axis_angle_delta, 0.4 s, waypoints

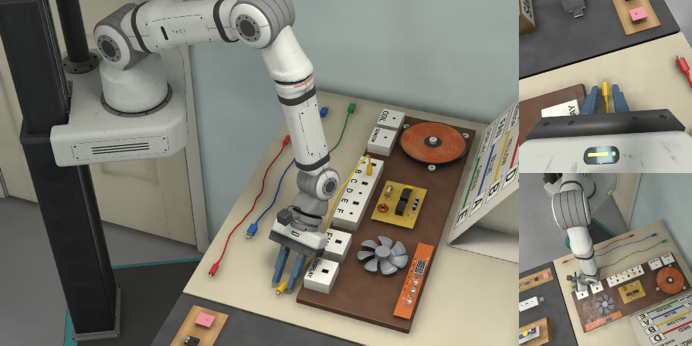R 348 -424 22, -38 -47 -79, -77 64 0, 25. Base. Camera 227 -1627 1399, 5 75 -66, 99 -10 -4

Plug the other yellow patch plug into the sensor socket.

position: -0.1 0.0 -0.4; rotation: 0.66 -0.75 0.06 0.1
base: 0.0 0.0 0.0
